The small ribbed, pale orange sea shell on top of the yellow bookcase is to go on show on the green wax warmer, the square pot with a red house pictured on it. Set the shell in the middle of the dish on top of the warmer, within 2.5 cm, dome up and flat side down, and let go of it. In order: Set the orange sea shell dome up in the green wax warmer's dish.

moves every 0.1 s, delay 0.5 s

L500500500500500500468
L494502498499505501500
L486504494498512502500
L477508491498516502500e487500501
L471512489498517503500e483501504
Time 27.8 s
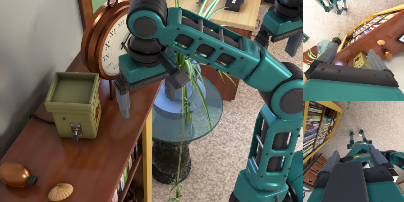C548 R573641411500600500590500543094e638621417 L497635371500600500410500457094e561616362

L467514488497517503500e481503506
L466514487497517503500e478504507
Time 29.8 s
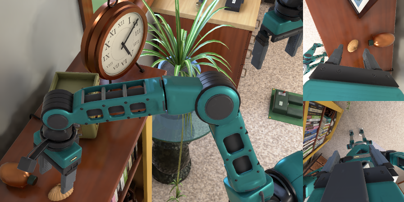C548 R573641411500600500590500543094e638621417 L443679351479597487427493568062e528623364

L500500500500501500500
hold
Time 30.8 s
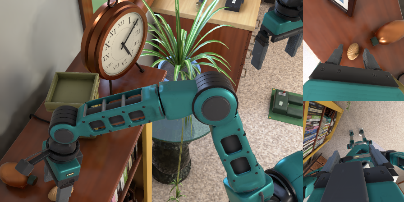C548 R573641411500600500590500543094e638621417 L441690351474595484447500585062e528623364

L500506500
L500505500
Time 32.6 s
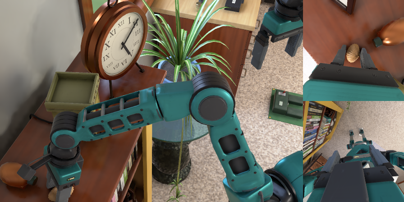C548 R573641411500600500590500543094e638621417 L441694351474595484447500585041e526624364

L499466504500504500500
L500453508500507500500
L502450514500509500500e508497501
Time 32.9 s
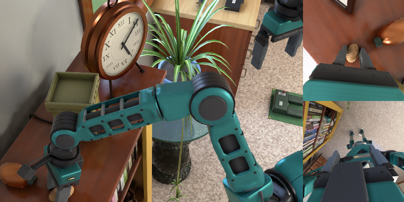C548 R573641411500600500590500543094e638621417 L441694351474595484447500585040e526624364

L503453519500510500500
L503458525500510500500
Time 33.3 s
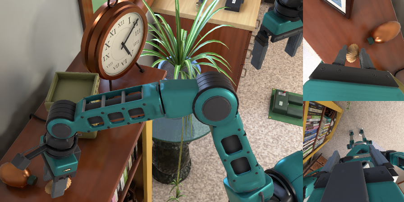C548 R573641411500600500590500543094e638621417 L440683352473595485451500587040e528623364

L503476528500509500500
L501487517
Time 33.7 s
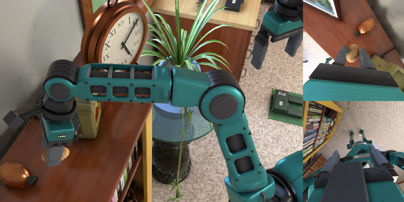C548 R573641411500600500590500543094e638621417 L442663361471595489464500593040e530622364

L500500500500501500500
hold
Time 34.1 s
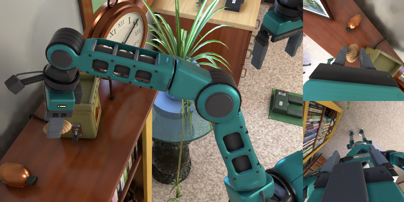C548 R573641411500600500590500543094e638621417 L443654371470595492473500596040e529623365

L500499501
L500493511500503500500
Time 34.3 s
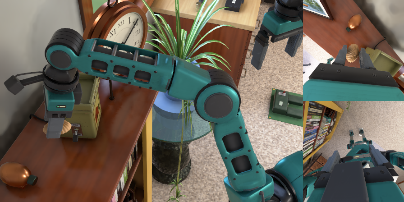C548 R573641411500600500590500543094e638621417 L443654371470595492473500596040e529623365

L502489524500506500500
L503490537500508500500
L504493546500508500500e491509511
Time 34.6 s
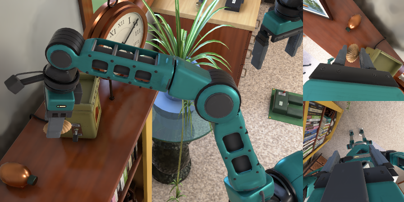C548 R573641411500600500590500543094e638621417 L443654371470595492474500597040e529623365

L504498551500508500500
L504504549501508500500
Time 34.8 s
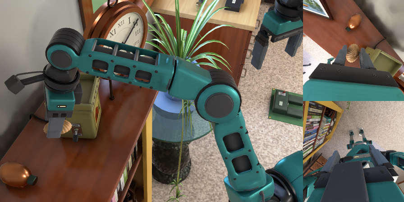C548 R573641411500600500590500543094e638621417 L443654371470595492474500597040e529623365

L503512540501508500500
L502518529500507500500
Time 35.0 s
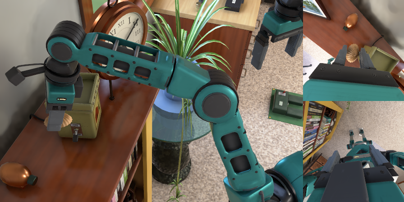C548 R573641411500600500590500543094e638621417 L443651376470595493478500598040e528624366

L501521515500504500500e507504513
L500520505e510501510
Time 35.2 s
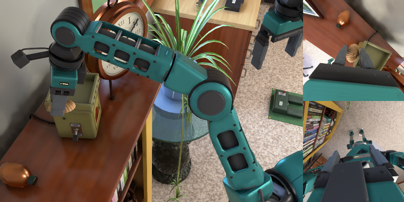C548 R573641411500600500590500543094e638621417 L444650386470595495484500599040e526626369

L499514501
L499508500
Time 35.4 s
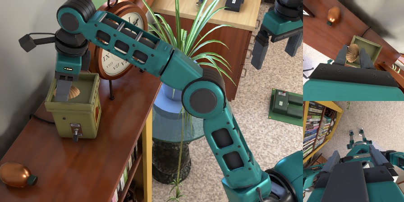C548 R573641411500600500590500543094e638621417 L446650397469595497490500600040e525629373

L500505500
L500502501500500500514
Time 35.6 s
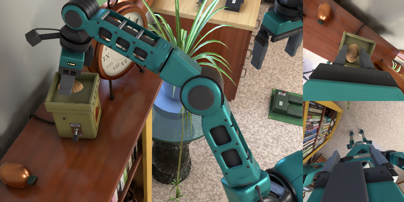C548 R573641411500600500590500543094e638621417 L446654403469595499496500600040e525630376

L501501500500500500511
hold
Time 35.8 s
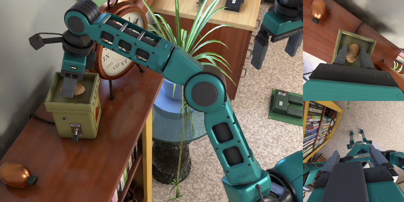C548 R573641411500600500590500543094e637622417 L446659405469595499497500600040e527631378

L500500500
L500499501
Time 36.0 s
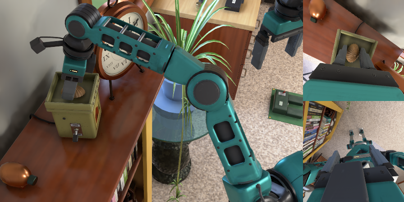C548 R573641411500600500590500543094e637622417 L446661405469595499497500600040e528631379

L504491500
L509481499
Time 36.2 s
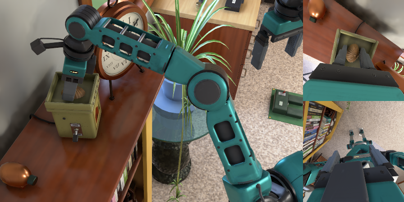C548 R573641411500600500590500543094e637622417 L446661405469595499497500600041e528631379

L514471497
L517466494
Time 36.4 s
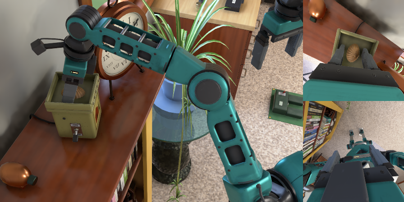C548 R573641411500600500590500543094e638622417 L446661405469595499497500600052e529630379

L520468489
L522473484500500500540
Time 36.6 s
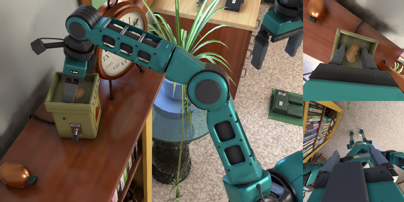C548 R573641411500600500590500543094e638622417 L446661405469595499497500600051e528631379

L521480483500500500540
L517486485500500499540
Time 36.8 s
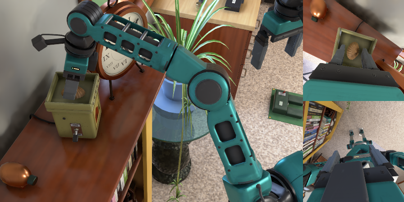C548 R573641411500600500590500543094e638622417 L448658405469595499497500600051e529630378

L509494491500500499534
L502499497
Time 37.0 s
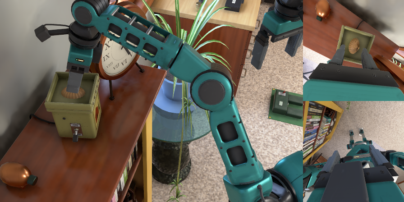C548 R573641411500600500590500543094e638622417 L452650404469595499497500600051e530629377

hold
hold
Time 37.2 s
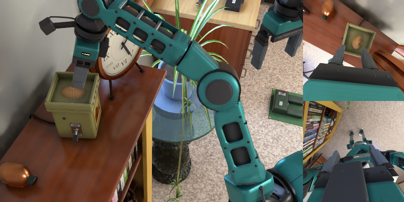C548 R573641411500600500590500543094e637622417 L456644400469595499497500600051e534626375

hold
hold
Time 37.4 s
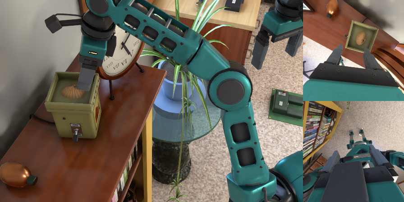C548 R573641411500600500590500543094e637622417 L460641397469595499497500600069e537624373

hold
hold
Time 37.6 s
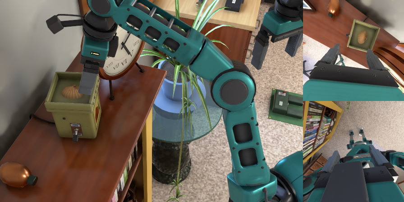C548 R573641411500600500590500543094e637622417 L461640396470595499497500600087e538623373

hold
hold
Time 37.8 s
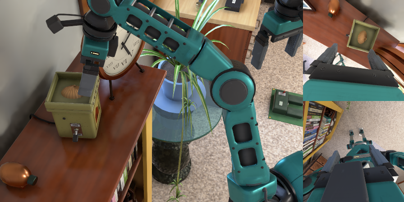C548 R573641411500600500590500543094e637622417 L461640396470595499497500600094e538623373

hold
hold
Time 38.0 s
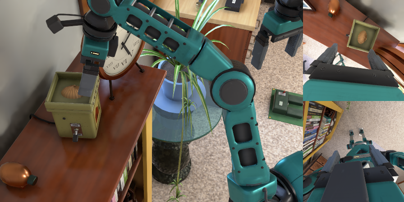C548 R573641411500600500590500543094e638622417 L461640396470595499497500600094e538623373

hold
hold
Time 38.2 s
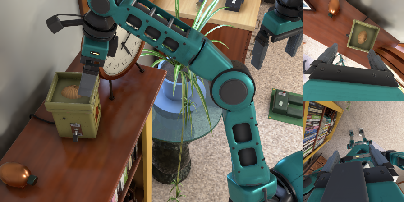C548 R573641411500600500590500543094e638622417 L461640396470595499497500600094e538623373

hold
hold
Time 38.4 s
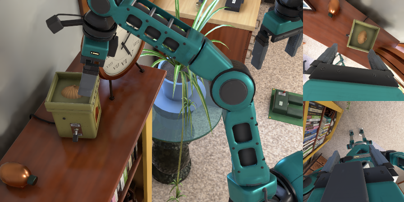C548 R573641411500600500590500543094e638622417 L461640396470595499497500600094e538623373

done
